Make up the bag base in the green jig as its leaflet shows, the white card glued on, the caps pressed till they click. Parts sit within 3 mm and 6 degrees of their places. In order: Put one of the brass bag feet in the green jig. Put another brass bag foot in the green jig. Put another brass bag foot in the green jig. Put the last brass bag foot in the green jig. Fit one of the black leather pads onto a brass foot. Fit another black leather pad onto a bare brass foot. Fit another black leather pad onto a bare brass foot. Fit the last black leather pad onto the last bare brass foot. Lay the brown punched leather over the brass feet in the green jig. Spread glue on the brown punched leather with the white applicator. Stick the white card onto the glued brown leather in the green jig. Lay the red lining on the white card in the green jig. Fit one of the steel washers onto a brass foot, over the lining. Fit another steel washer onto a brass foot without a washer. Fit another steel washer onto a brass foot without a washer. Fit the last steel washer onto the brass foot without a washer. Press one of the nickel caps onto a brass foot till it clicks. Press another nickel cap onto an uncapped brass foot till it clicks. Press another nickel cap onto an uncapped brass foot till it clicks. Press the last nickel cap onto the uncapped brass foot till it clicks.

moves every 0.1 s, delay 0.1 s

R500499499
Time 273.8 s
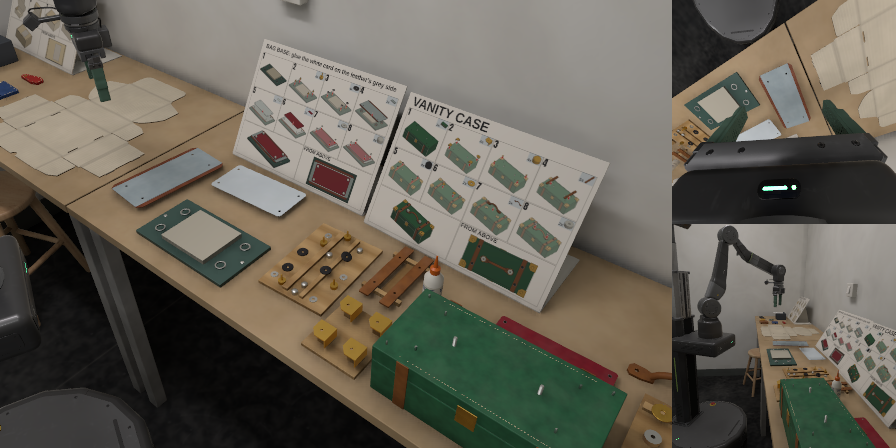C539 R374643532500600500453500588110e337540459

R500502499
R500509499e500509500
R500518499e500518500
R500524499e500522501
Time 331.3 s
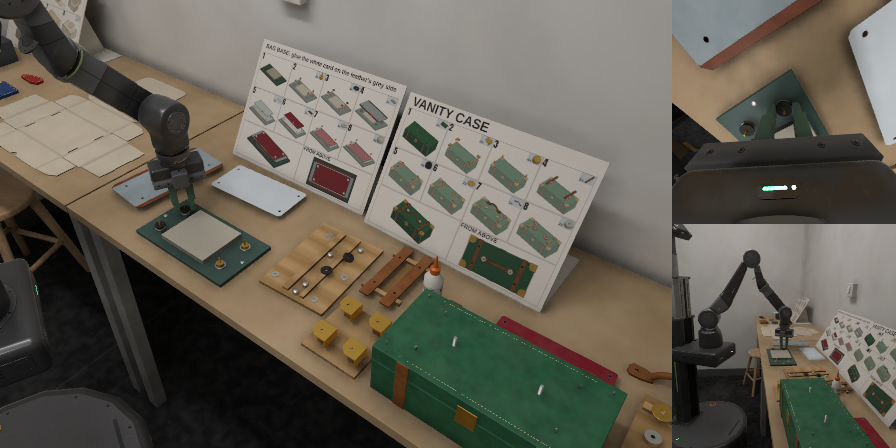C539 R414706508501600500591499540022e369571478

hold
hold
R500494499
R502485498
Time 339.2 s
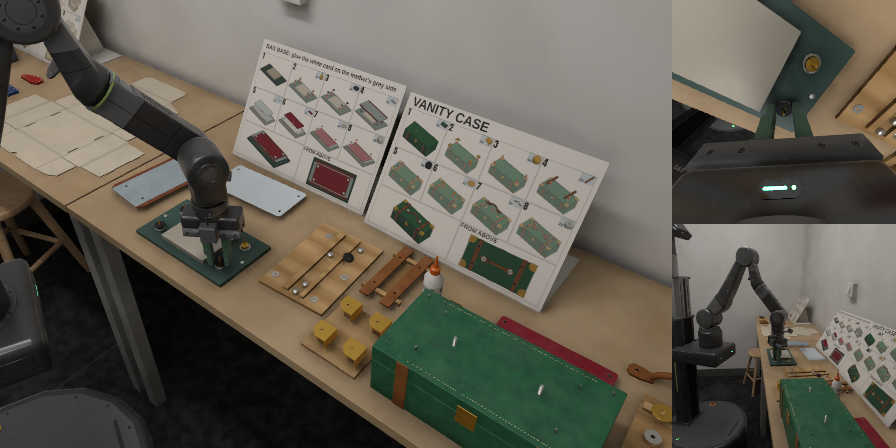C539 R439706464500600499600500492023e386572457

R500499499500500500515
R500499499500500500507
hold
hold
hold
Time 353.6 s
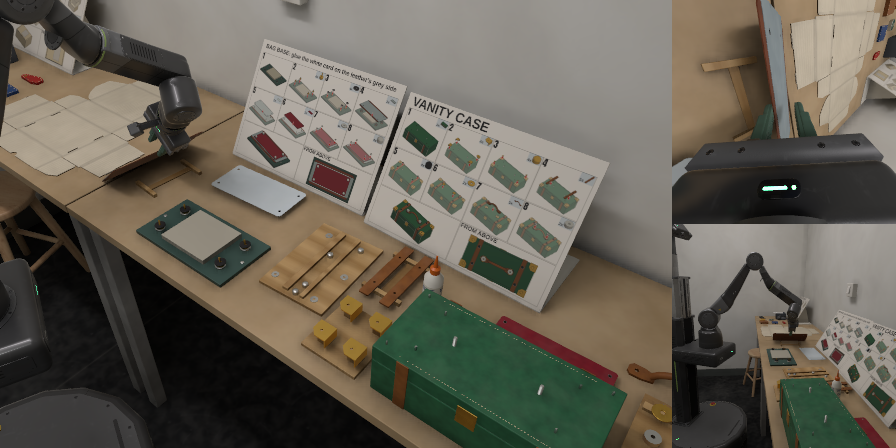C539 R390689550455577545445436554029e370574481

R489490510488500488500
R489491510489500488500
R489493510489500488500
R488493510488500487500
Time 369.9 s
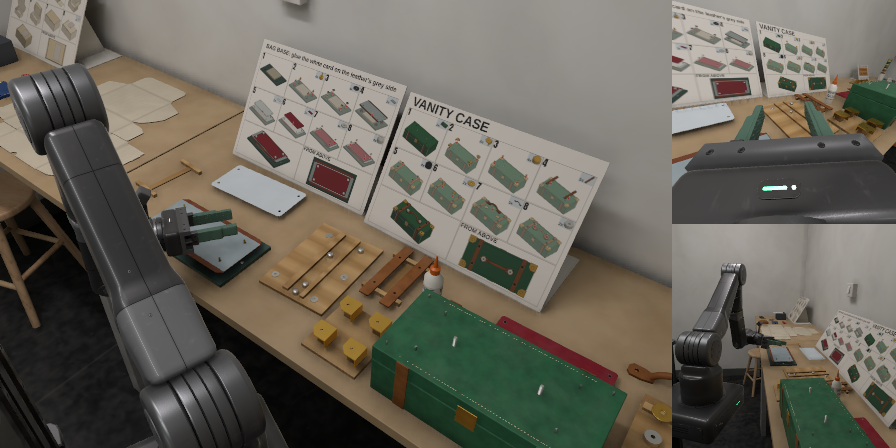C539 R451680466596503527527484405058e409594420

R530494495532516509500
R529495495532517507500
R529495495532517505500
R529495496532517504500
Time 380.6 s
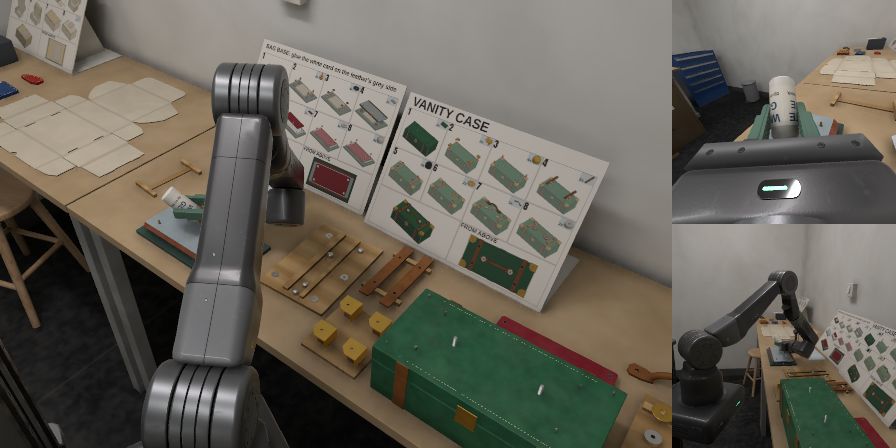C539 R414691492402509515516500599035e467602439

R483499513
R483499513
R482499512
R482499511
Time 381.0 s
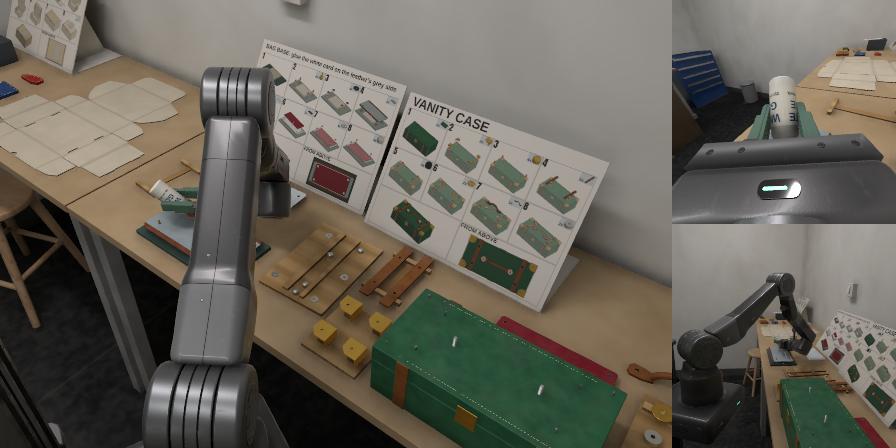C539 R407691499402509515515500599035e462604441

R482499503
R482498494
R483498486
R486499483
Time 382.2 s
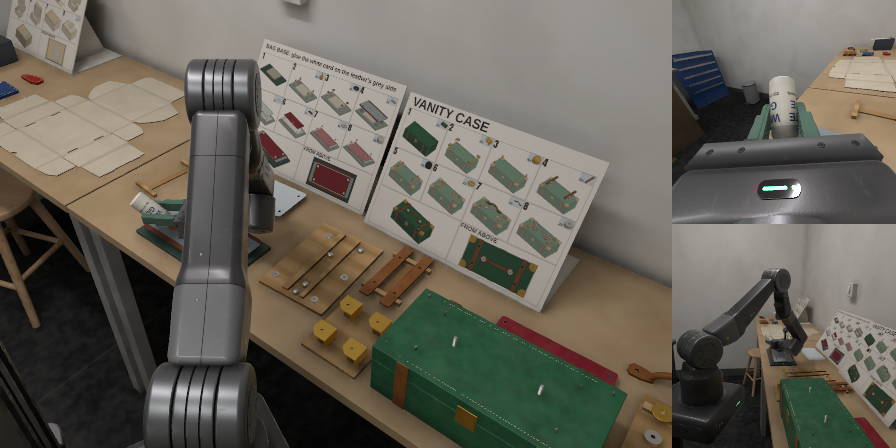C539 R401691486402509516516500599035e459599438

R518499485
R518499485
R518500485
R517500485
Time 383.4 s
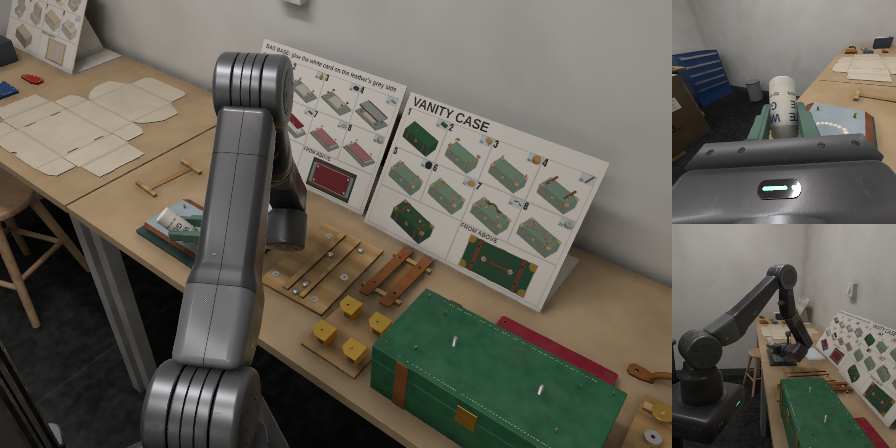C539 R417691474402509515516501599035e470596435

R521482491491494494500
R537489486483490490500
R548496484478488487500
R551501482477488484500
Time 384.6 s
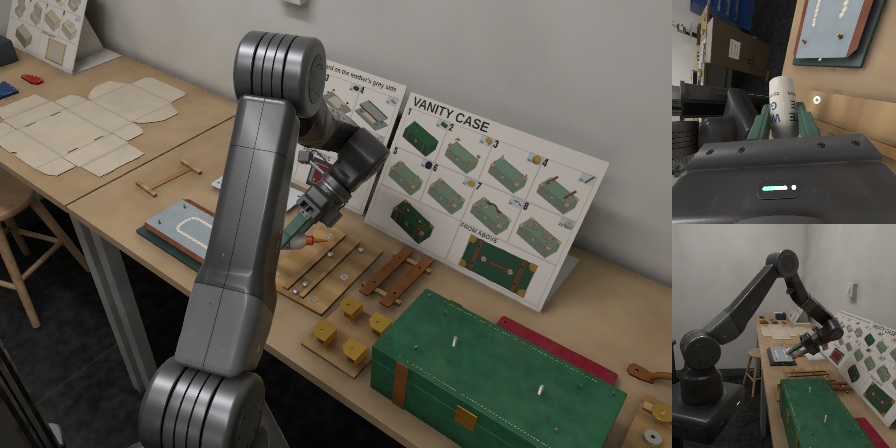C539 R475687455435562456521571567035e480585423

R557502482483499469500
R557501482484500468500
R558501483486501467500
R558500483488501466500
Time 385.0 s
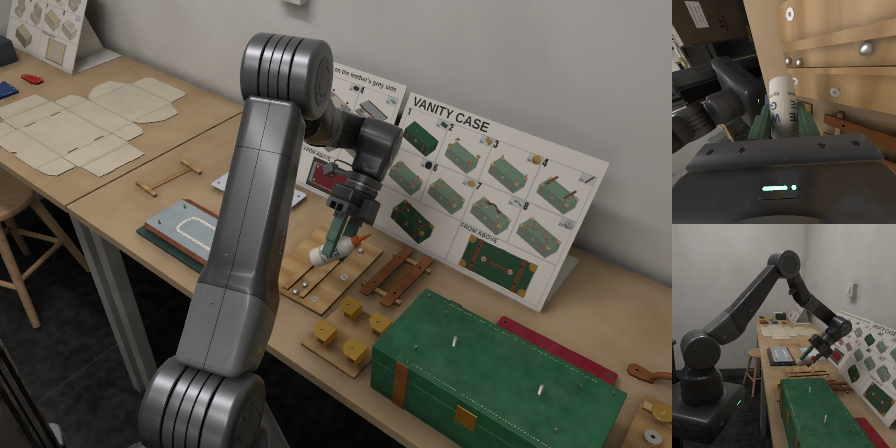C539 R500688447465571439554568549035e483585423

R558500483490502465500
R558499483492502464500
R558498484493502463500
R556500485495501464500
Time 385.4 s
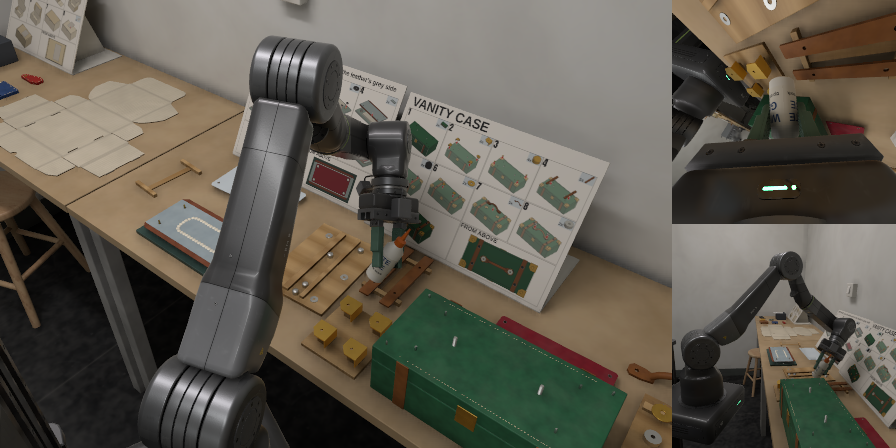C539 R525688441500571430584538538035e485586423

R549511487497501468500
R538521489498500475500
R522525494499500485500
R508522497
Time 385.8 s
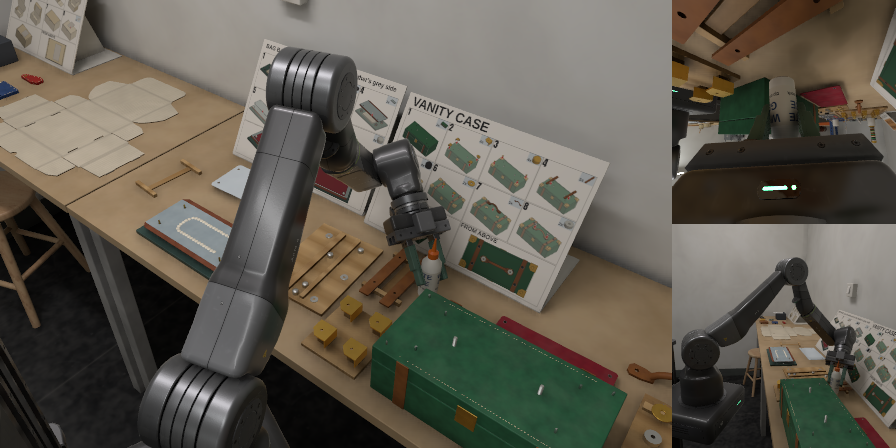C539 R543694436526562426593503536035e490591426

R501513498
hold
hold
hold
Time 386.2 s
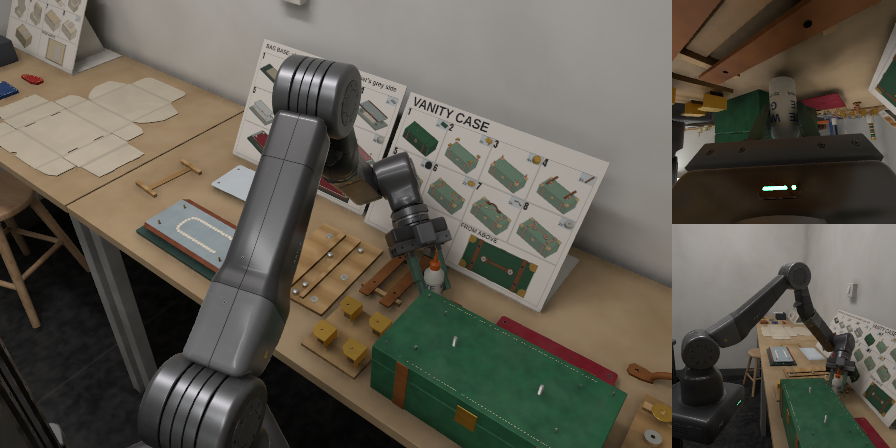C539 R544699436528561426593500536035e492595428

R500500499
R500501499
R500503499
R499504499
R499504499
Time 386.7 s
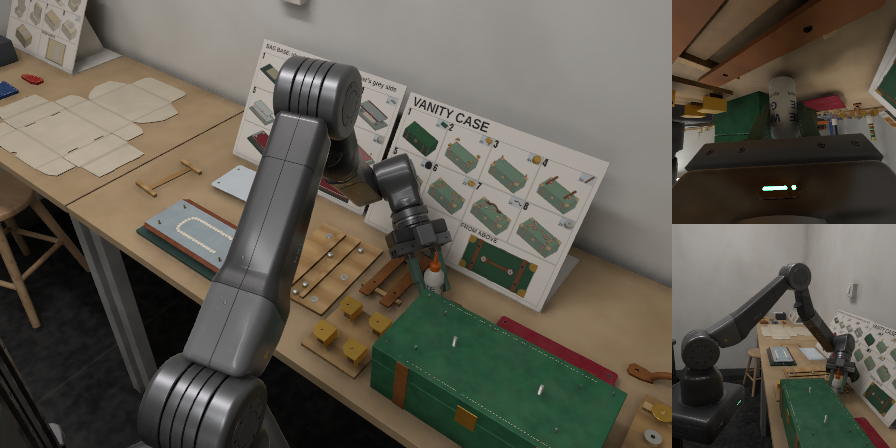C539 R544700436528561426593500536035e492596429

R499504499501499499500
R500504499
R500499499500500500500
hold
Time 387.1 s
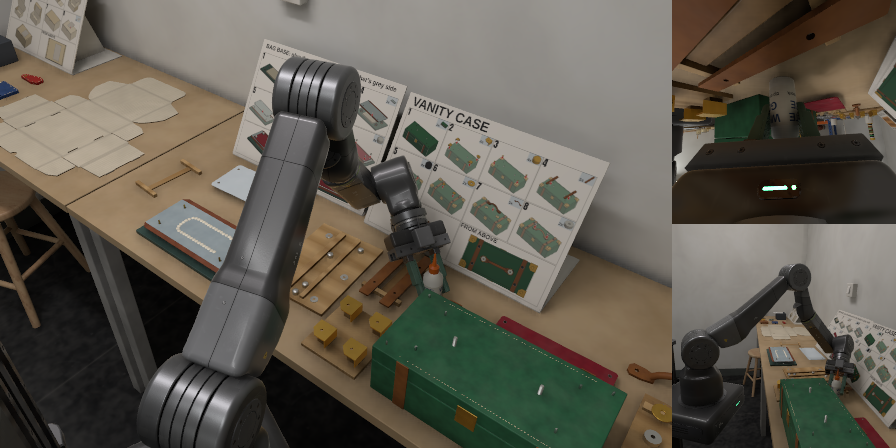C539 R544701436529562427593499536035e492596429

hold
hold
hold
hold
R500499499500500500518
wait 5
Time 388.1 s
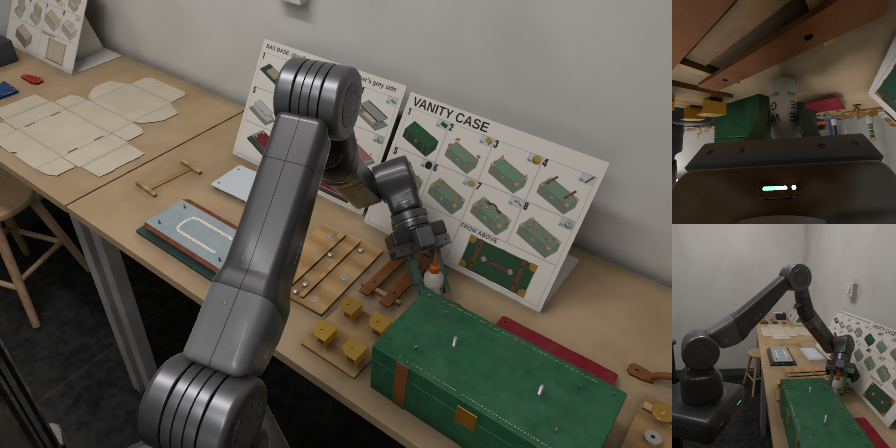C539 R544701436528561426593500536035e492597429

hold
hold
R498497501
R496492508
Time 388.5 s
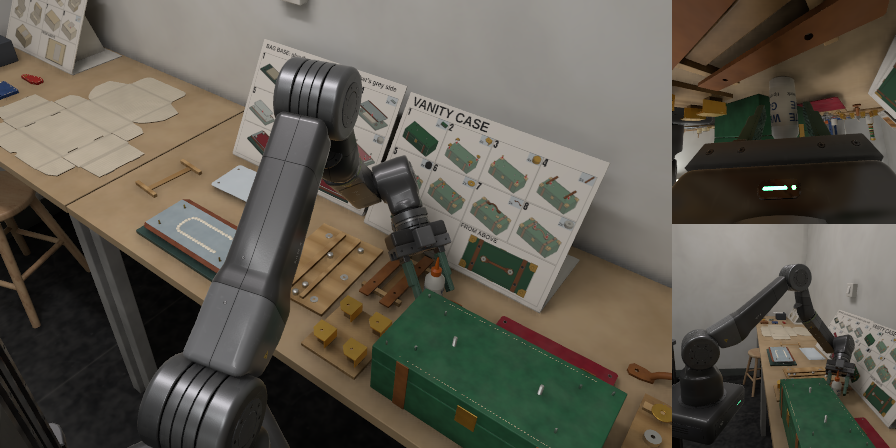C539 R544701436528561426593500536053e492596429

R493486516
R491481521
R492482519
R495490510
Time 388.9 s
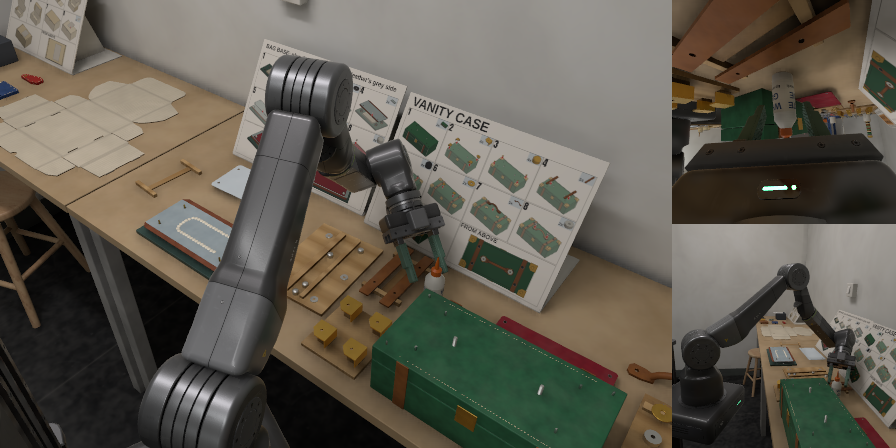C539 R541694443529562427593500536053e489596430

hold
hold
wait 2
R495492503501499501540
R489486510503498502540
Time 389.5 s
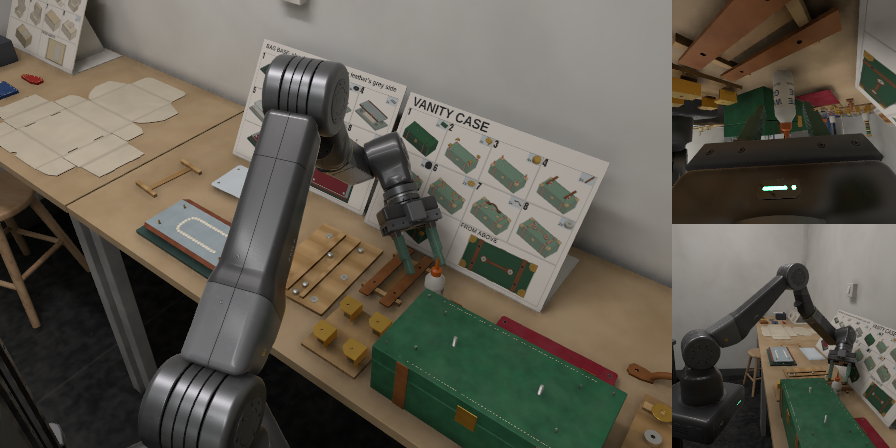C539 R541693445529561426593500536053e488596430

R477490521506497503540
R466499530508496504540
R460503536510495505521
R459503538510495506500
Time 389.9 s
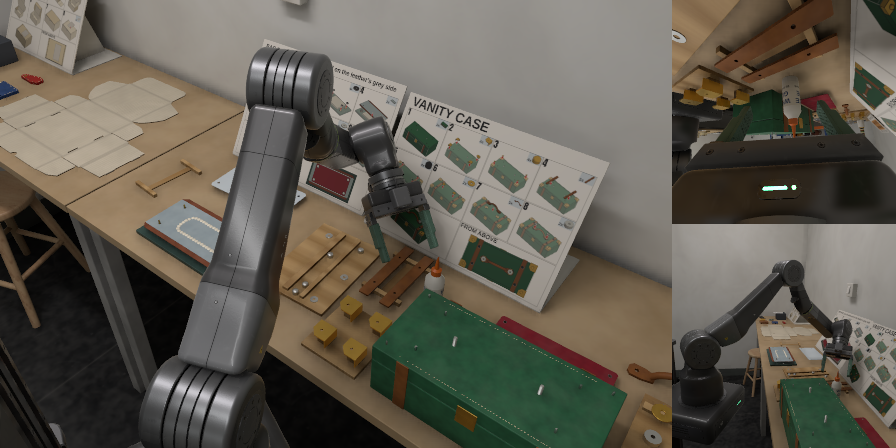C539 R532690454529568433592501540096e481593430

R459502539510494506500
R458502539510494507500
R458502538511494507500
R458503538511493507500
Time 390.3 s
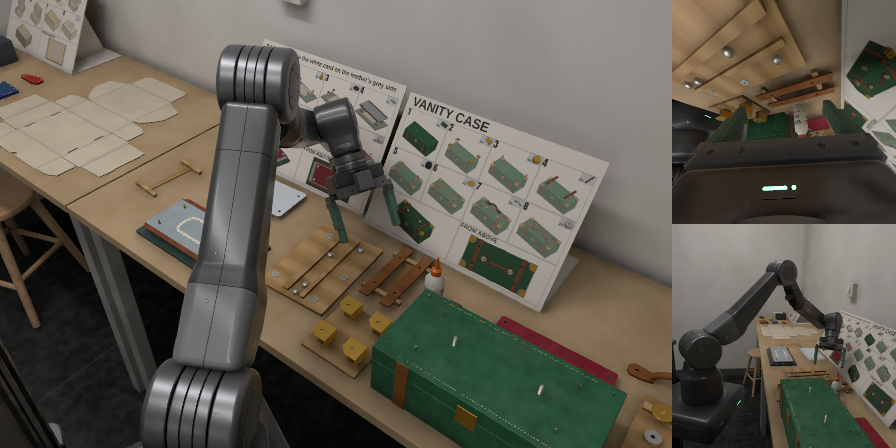C539 R514691471528579446588502548110e471592432

R458502539510493507500
R458502539510493507500
R458502539510493508500
R458502539510493508500
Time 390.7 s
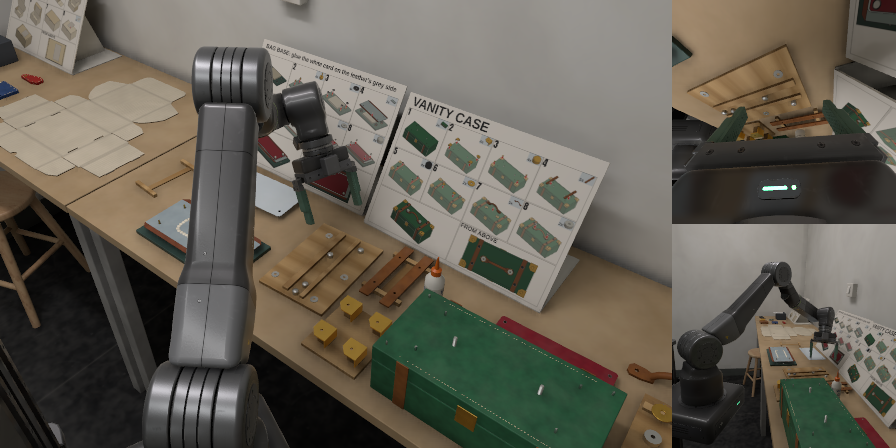C539 R496693488524589461582503558110e462594434

R458502539510493508500
R457502539510492508500
R457501539510492508500
R457501539509492508500
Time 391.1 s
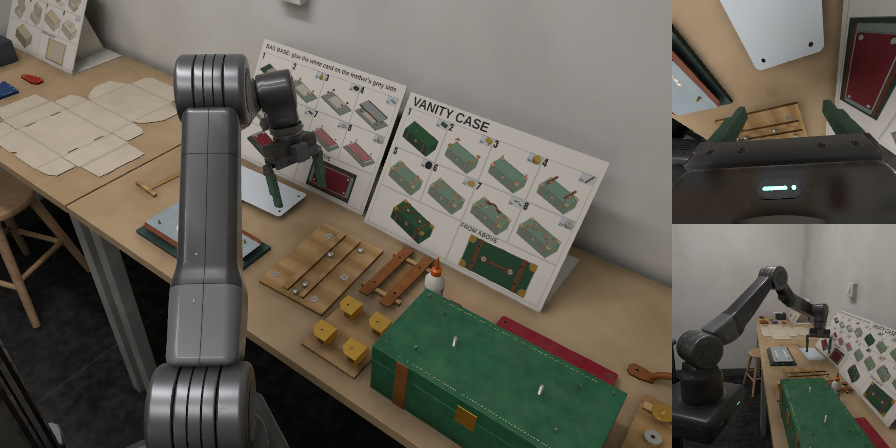C539 R477694506517596477574503567110e454598437

R458501539509492508500
R458502539510492508500
R459503537510492508500
R464507533508493508500
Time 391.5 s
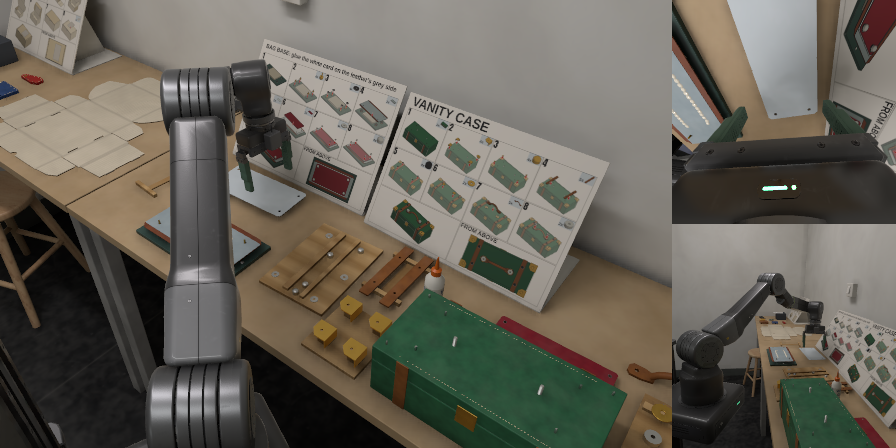C539 R459695523508599491565502576110e447605441

R476513521505495505500
R490518510503498502500
R498512503502499501500
hold
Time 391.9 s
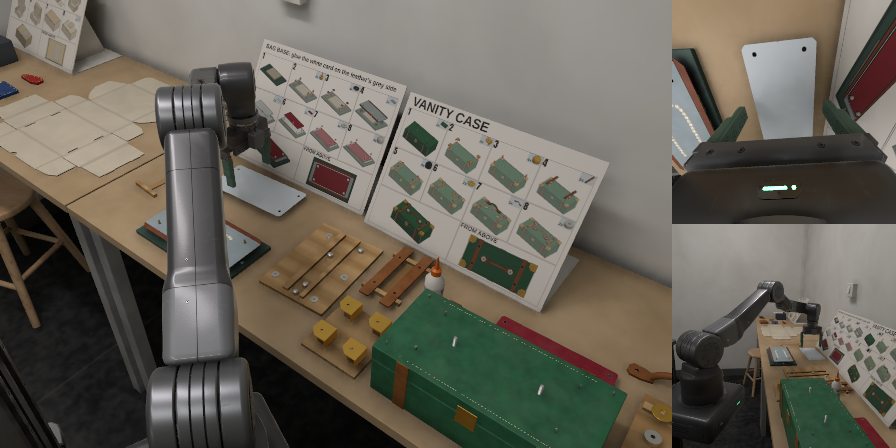C539 R448700533501600499559500580110e444613445

hold
R500499498
hold
R500500499
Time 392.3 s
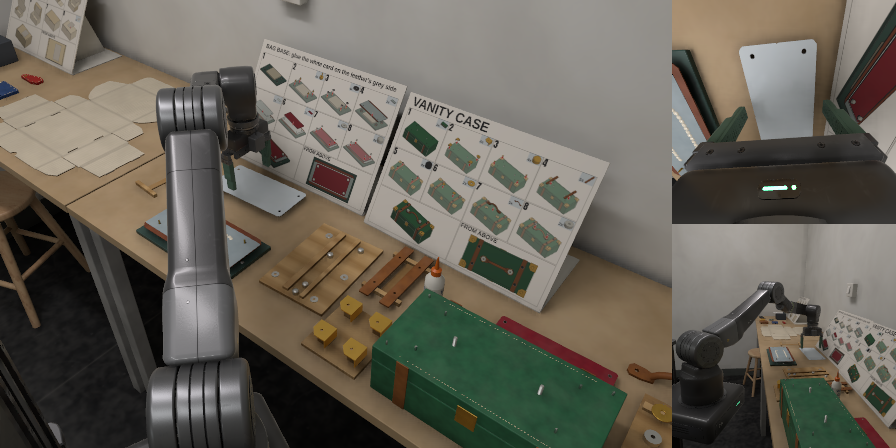C539 R448701534500600500559500581110e444614445

R499505498
R498510498
R499513498
R500513499
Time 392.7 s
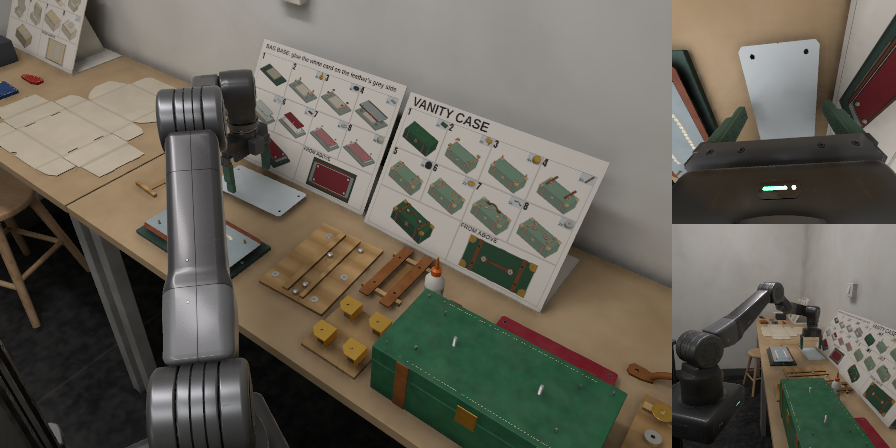C539 R447704533500600500559500581110e443614446

R500510499
R500506499
hold
R500500499
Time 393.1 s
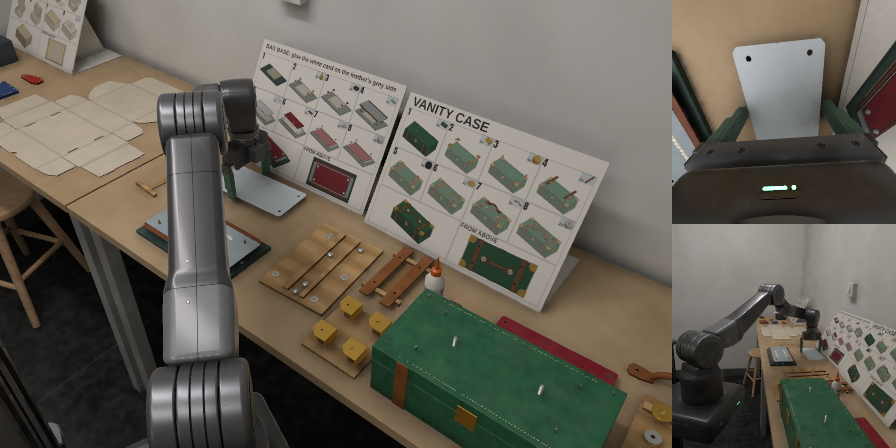C539 R447708533500600500559500581110e443616446

hold
hold
R500499499500500500486
hold
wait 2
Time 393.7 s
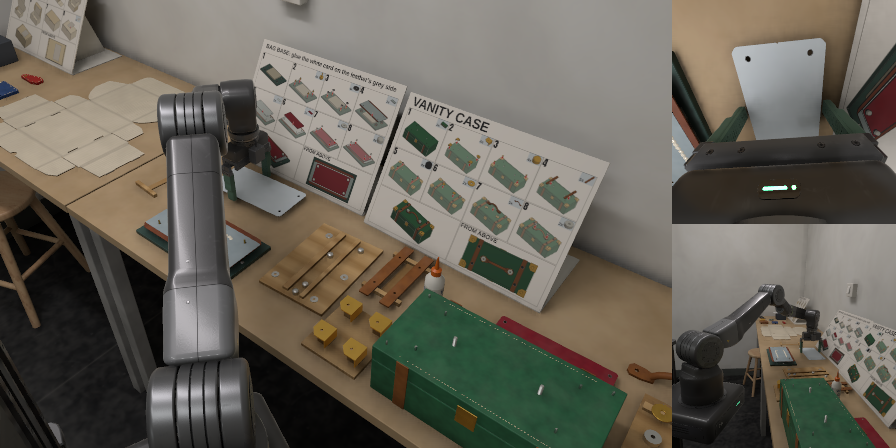C539 R447709533500600500559500581105e443617447

hold
hold
R499493498500500500492
R498482496
R492477485
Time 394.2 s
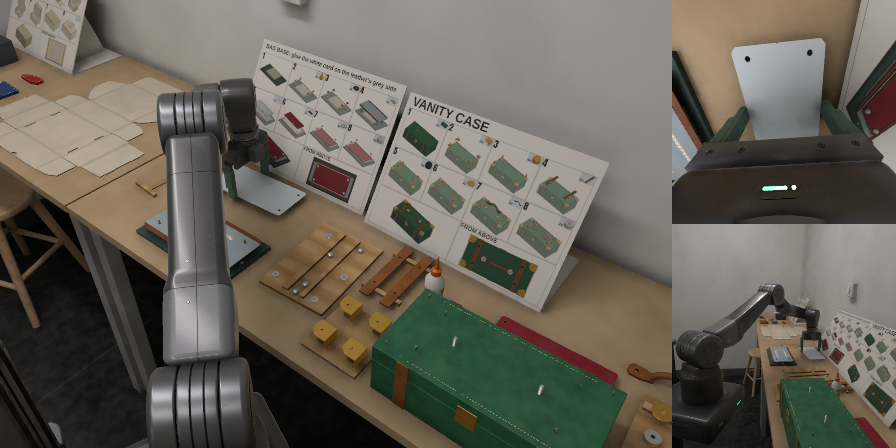C539 R447707533500600500559500581103e443616446

R483480469500501500500
R476485457500502500500
R473489452
R471492450499501500500
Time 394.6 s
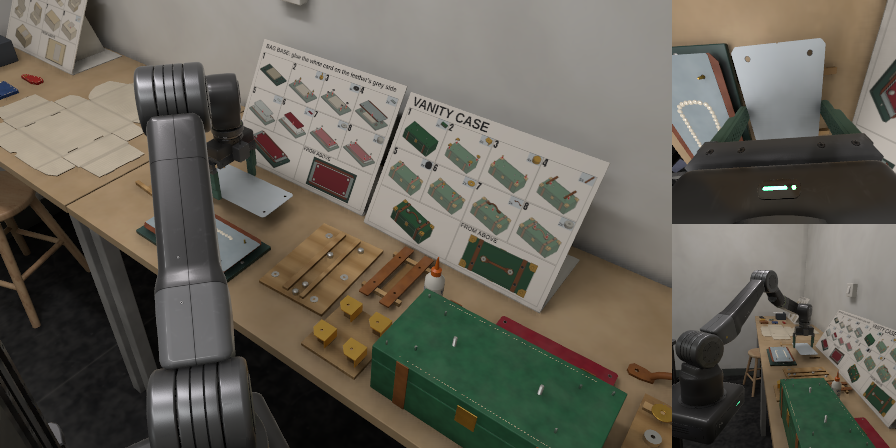C539 R439699520500600500560500580103e440601438

R471493450499502500500
R472493451
R473494452500501500500
R479500462500501500500
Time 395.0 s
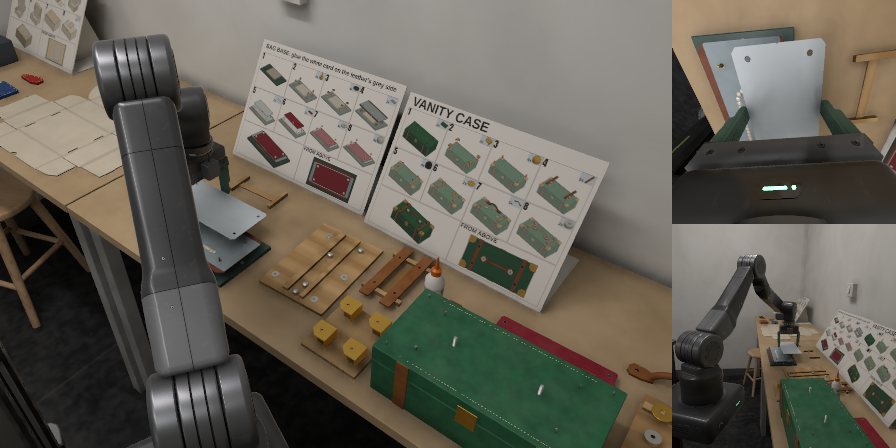C539 R426697499500600500562500578103e434586424

R487510477
R495514490
R499508496
hold
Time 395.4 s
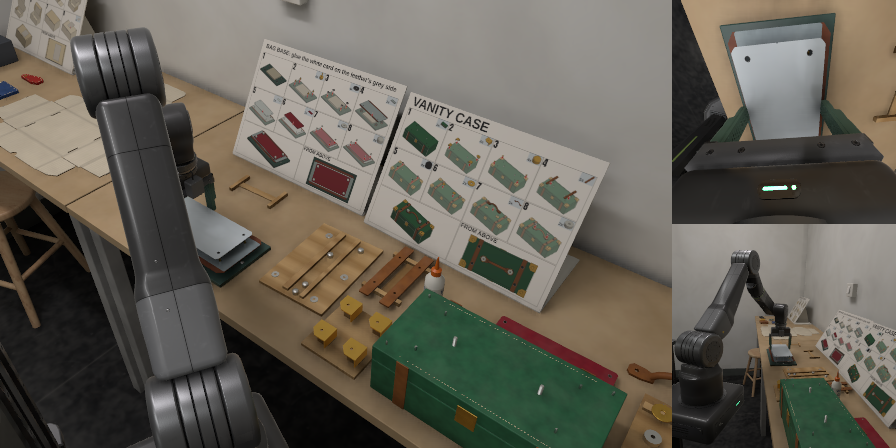C539 R421701490500600500563500578103e431582419

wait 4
R501499500
hold
R501500500
hold
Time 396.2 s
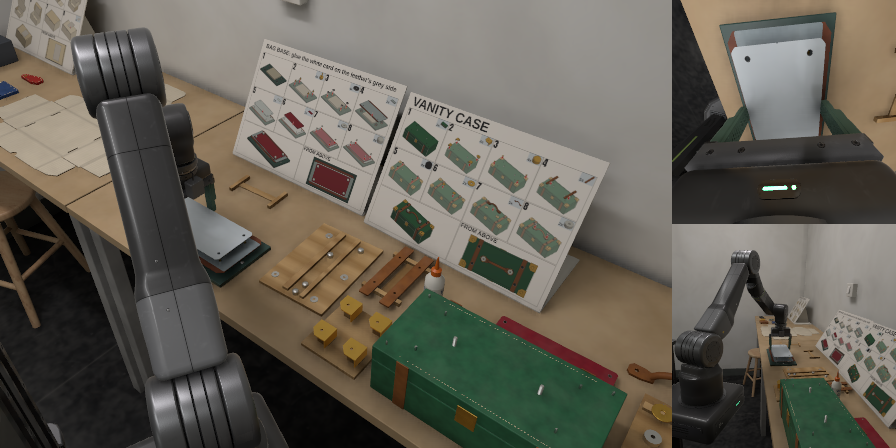C539 R421700490500600500563500578103e431582419

hold
hold
R501500499500501500500
R501501499
R501503499
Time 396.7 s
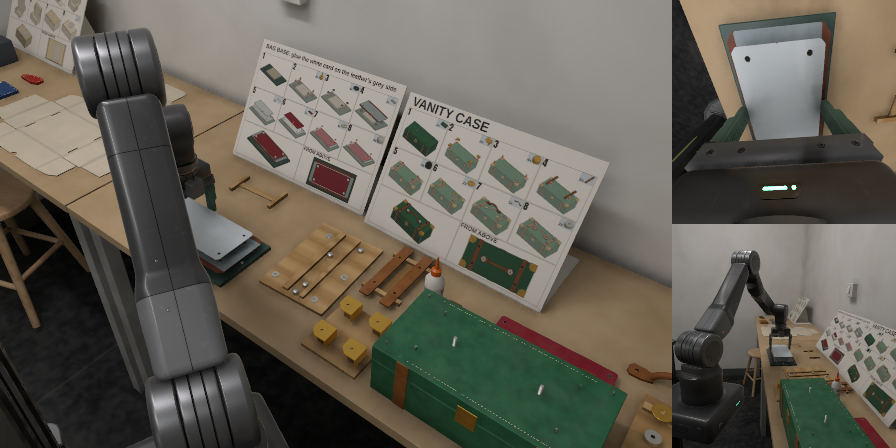C539 R422701490500600500563500578103e431582419

R500505499
R500505499
R500505500
R501505500
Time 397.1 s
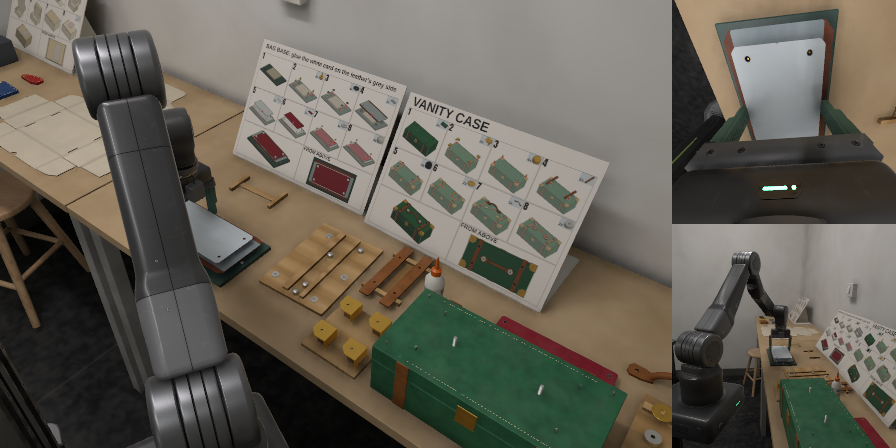C539 R422703490500600500563500577103e430583420

R501504499
R501502499
hold
hold
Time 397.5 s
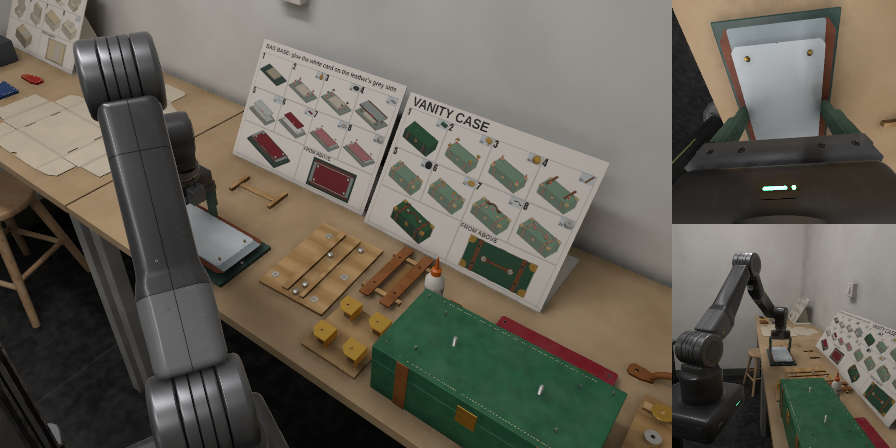C539 R422705490500600500563500578103e430584421

R500500499500500500514
hold
hold
hold
R501497499
